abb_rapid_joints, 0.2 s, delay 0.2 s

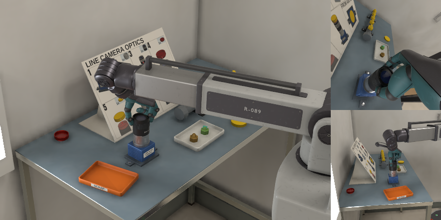R joints -8 90 170 -29 -113 126, 646 -12 147, 1 -1 -100, -56 -83 0, 48, tips 15 14 122, 24 76 123, 7 77 123, -8 29 64, -17 31 57. Torso joints 697. Camera -174 1270 1079, 43 -75 -51, -87 -50 1
MoveAbsJ [-7.8,90.1,170.1,-29.5,-113.4,126.1], vmax, fine, tool0;
g_MoveTo 47.7;
Set_thumb [15.4,13.9,122.3];
Set_index [24.3,76.0,123.3];
Set_middle [6.8,77.2,123.3];
Set_ring [-7.6,28.7,64.1];
Set_little [-17.1,31.1,56.7];
Set_torso [696.6];

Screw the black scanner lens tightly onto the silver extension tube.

MoveAbsJ [-7.7,90.0,174.7,-28.5,-114.7,127.6], vmax, fine, tool0;
g_MoveTo 51.2;
Set_thumb [14.6,11.9,122.5];
Set_index [23.6,77.9,123.4];
Set_middle [7.0,80.0,123.4];
Set_ring [-8.1,29.2,64.1];
Set_little [-16.6,31.1,57.3];
